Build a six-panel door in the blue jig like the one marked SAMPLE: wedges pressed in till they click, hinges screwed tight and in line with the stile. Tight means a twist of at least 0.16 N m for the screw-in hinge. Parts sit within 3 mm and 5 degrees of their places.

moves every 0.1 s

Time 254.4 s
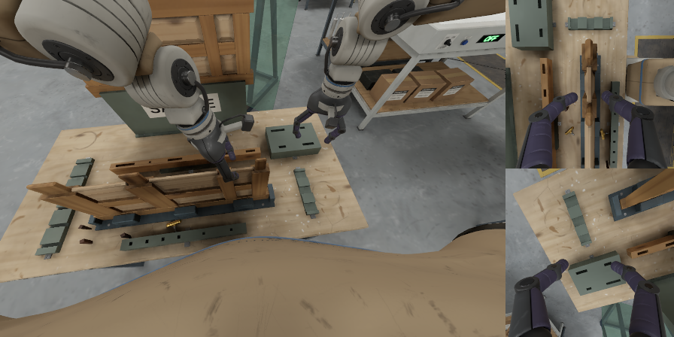C560 R545594332500600498403500523066t500458646i500541647e590504310 L488586304525597505522499402037t500527646i500474646e420501290

L461460495493476507500e479472478
L456462494492473508500
L453462493492469509500
L453463493493467510500
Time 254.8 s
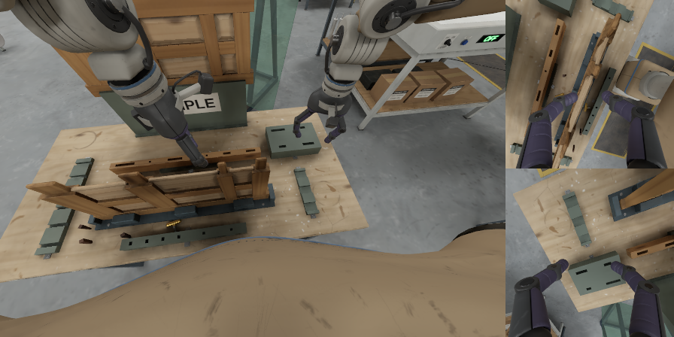C560 R545594332500600498403500523066t500458646i500541647e590504310 L470570302513599503558494419036t500527646i500474646e411490281

L457467492495469510500e489477476
L463471493496474509500e495476475
L478482495497484506500e500484483
hold
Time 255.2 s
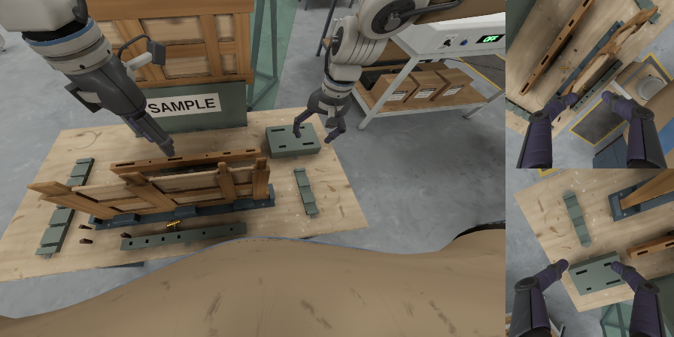C560 R545594332500600498403500523066t500458646i500541647e590504310 L458561300504600501580497440036t500527646i500474646e407482272

hold
L500499499
hold
B499504509
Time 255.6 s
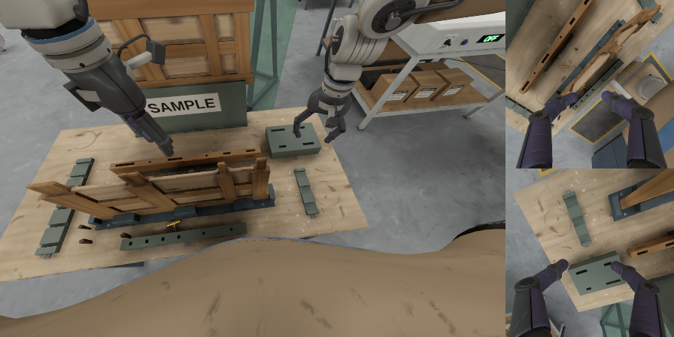C560 R545594332500600498403500523066t500458646i500541647e590504310 L457561300503600500580498441036t500527646i500474646e408482271

B497511524
B494520541
B492526555
B490531565
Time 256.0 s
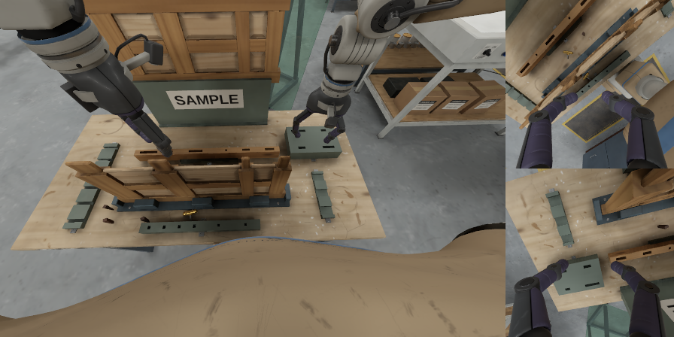C560 R544594332500600498403500523066t500458646i500541647e593504308 L457561299503600500580498441036t500527646i500474646e409482273

B490533570
B490533571
B490531567
B491526556
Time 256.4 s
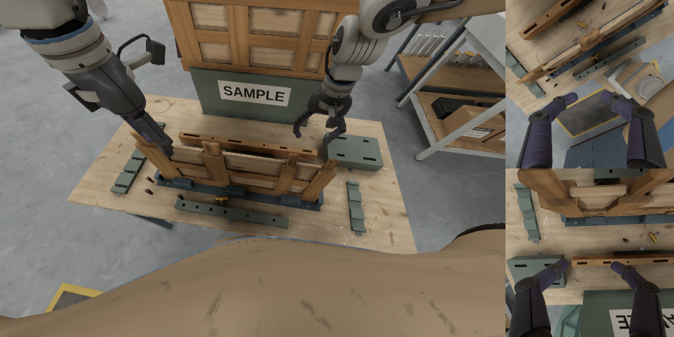C561 R545594331500600497403501523066t500458646i500541647e594504307 L458561299503600500580498441036t500527646i500474646e411482272

B493521542
B496512525
hold
hold
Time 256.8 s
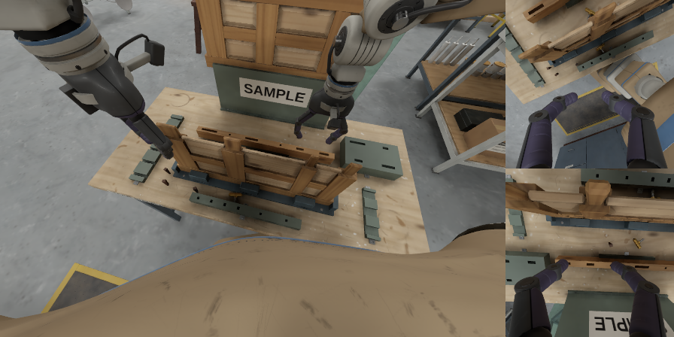C561 R546594330500600498403500523066t500458646i500541647e592503307 L458561298503600500580498440036t500527646i500474646e409481268

hold
hold
hold
hold
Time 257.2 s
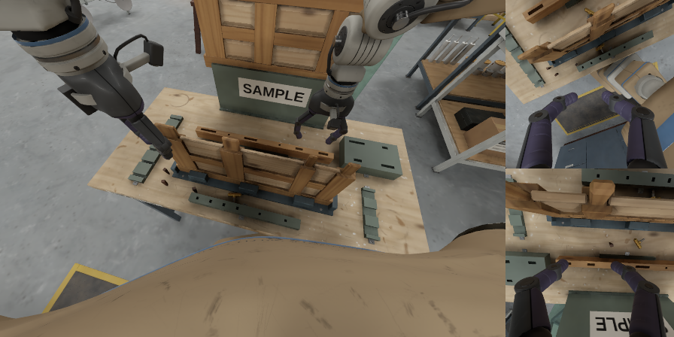C561 R545594330500600498403500523066t500458646i500541647e592503307 L458561297503600500580498441036t500527646i500474646e408481268

hold
hold
R493508505501486502500t500505500i500495500 L500500498
R485517513503472505500
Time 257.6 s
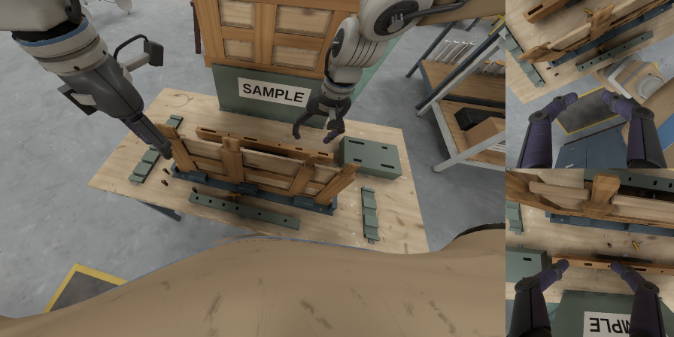C561 R543596332498600498401498510062t500461646i500539647e591504307 L458561298503600500580498440036t500527646i500474646e408481268

R479525519504464506500t500505500i500495500 L499500498
R476528522505463506500t500505500i500495500
R474530524506462506500t500507499i500489498
R473531525507461506500t500502500i500497500e471522512
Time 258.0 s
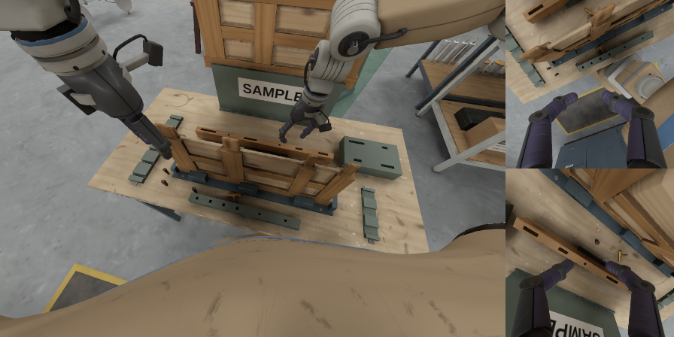C561 R533608341490599501409491459046t500468645i500531646e584511312 L458561297503600500580498441036t500527646i500474646e408481268

R473532526508461506500t500509499i500487498e471525511
R472533527509461506500t500498501i500503501e470534511
R472532526510462506500e471539509
R473532526510463505500e467539507
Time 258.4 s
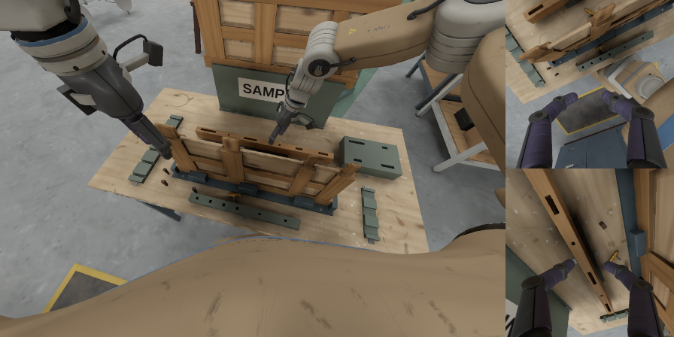C561 R522621353481598503446492416047t500467646i500531646e574522316 L458561297503600500580498441036t500527646i500474646e408481268

R475530524510466505500t500498500e466539504
R480524519509472504500e470536499
R488514509507483503500e481525499
hold
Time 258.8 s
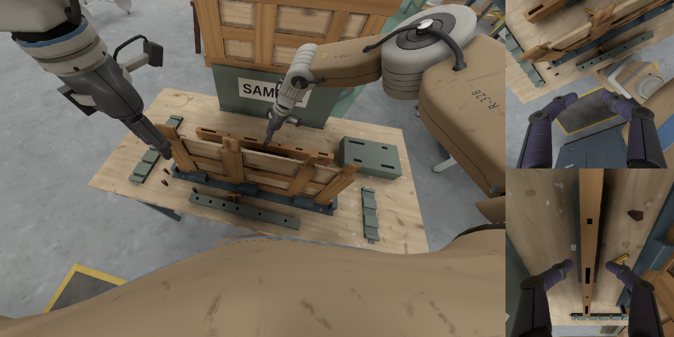C561 R515630360475597505477499403050t500466646i500532647e565534316 L458561297503600500580498441036t500527646i500474646e408481268

R500499498
hold
hold
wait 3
R501500496
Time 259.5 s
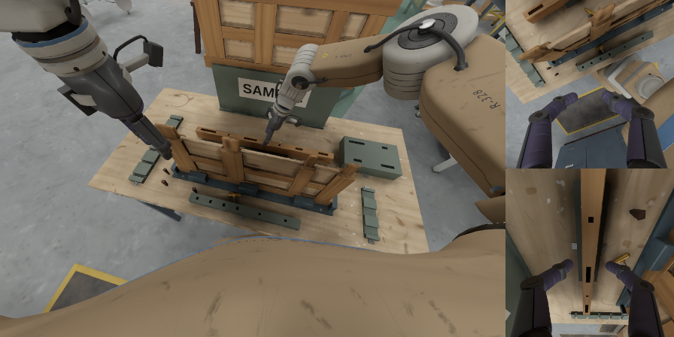C561 R514630360474596506476499403050t500466646i500532647e565534316 L458561297503600500580498441036t500527646i500474646e408481268

hold
hold
hold
R499508497501500499500
R497517498
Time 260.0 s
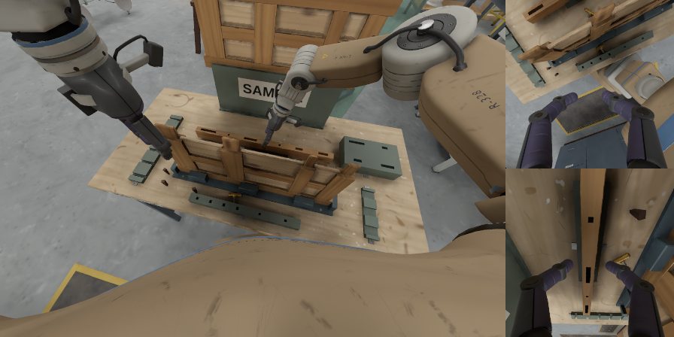C561 R514631360475597506476500403050t500466646i500532647e565535316 L458561297503600500580498441036t500527646i500474646e408481268

R497520498501500499500
R497516498
R497514497
R498512497
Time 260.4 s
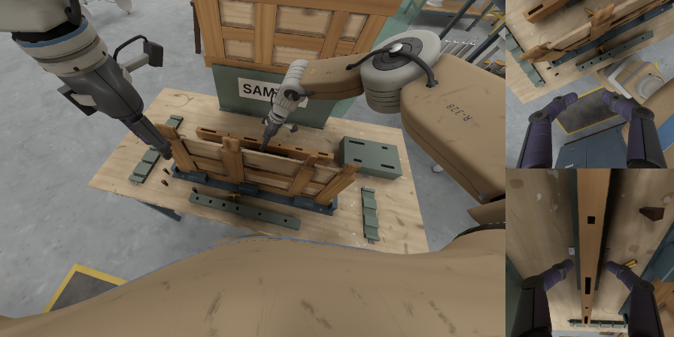C561 R512639361476597507476501403050t500466646i500533647e560541315 L458561297503600500580498441036t500527646i500474646e408481268

R500507497
R501502496
R502499496
Rt500506500i500494500
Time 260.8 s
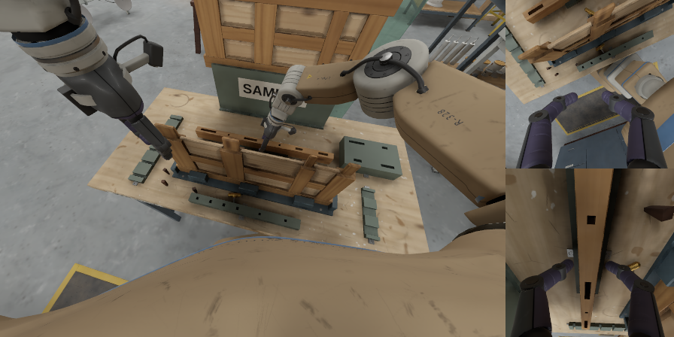C561 R512641361476597507476501403050t500466646i500533647e559543315 L458561297503600500580498440036t500527646i500474646e408481268

Rt500512500i500488500
Rt500512500i500488500
Rt500512500i500488500
Rt500503499i500496499
